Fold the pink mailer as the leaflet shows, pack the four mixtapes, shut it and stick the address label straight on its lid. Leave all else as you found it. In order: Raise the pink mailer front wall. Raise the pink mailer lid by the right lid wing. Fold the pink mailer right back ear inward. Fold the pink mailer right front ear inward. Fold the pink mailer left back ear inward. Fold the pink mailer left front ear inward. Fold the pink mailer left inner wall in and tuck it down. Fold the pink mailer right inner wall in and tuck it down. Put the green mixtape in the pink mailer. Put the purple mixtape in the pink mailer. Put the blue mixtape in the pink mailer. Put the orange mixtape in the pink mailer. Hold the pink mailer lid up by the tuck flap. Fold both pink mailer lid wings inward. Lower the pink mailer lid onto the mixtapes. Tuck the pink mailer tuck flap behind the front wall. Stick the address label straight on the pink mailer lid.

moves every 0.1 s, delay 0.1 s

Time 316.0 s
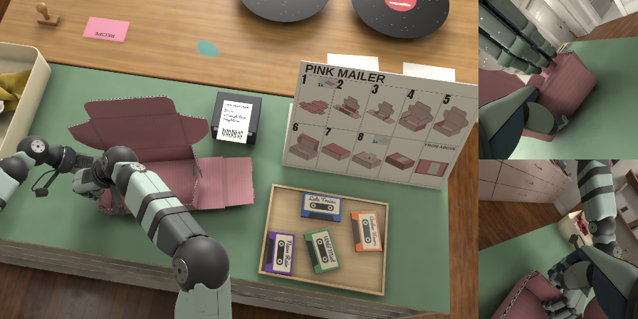C567 R421748331500600499400500506000t511537604i518542605m503542605r490543602e489679277 L421769346523597497403523507003t514468603i517451605m504452604r490452600e368707285

R500500498500501500500t503509496i499493497m501497498 L501501495500503502500
R501500498t502507497i499494497 Lt501471485
Rt502506498i499495498
Rt503509497i499495498
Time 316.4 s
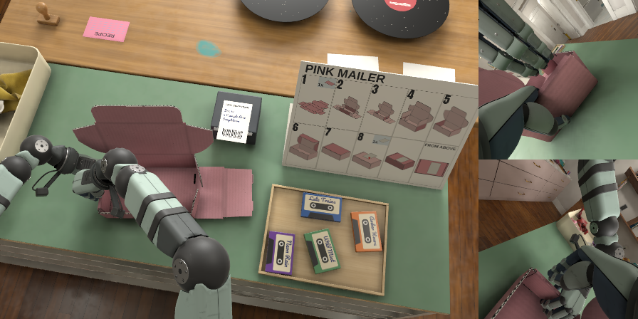C567 R421749330500600499400500507000t511537604i518540605m504541605r490543602e489679277 L421770345521598496403521511003t514468603i517451605m504452604r490452600e369706285

hold
L500499498
hold
hold
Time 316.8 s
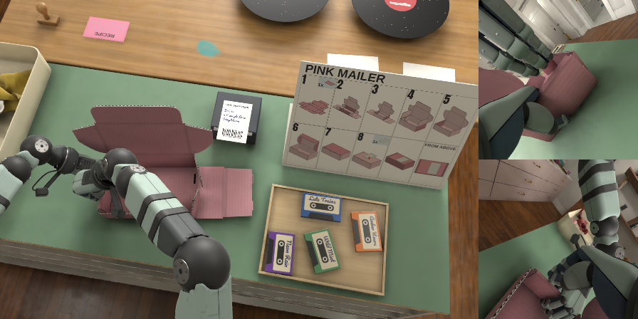C567 R421749330500600499400500507000t511536604i517540605m504541605r490543602e489679277 L421770345521598496403521511003t514468604i517451605m504452604r490452600e369706285

hold
hold
hold
hold
hold
hold
Lt500472484m500509496
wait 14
R501502499t503513495i499493497m500496498
R502505499t505522489i499488494m500493496
R502506499501499500500t506528484i499484491m500491495
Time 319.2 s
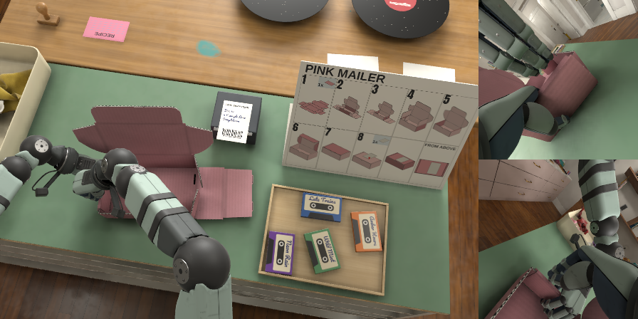C567 R421749330500600499400500507000t510537604i517540605m504542605r490543602e489679278 L421770345521598496403521510003t513468603i517451605m504452604r490452601e369706285

R502506499t506526485i499485492
R502506499500499500500t508529481i498482490m502490494 Lt499472485r500503499
R503505499i498483490
R502503499500499500500t507527482i498482489m502488494r500498500
